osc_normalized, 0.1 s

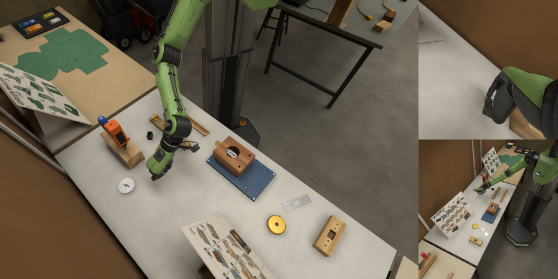R 421 -537 58, -6 -7 -100, 40 -92 4, 0, tips 17 36 107, 19 53 108, 6 44 65, -10 42 58. Base. Camera 790 -511 806, -49 22 -84, 40 91 1

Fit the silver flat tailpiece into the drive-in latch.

[0.013, 0.127, 0.043, 0.031, 0.012, 0.026, 0.99, 0.000, 0.000, 0.000, 0.000, 0.000, 0.000, 0.000, 0.000, 0.000, 0.000, 0.000, 0.000, 0.000, 0.000, 0.000]
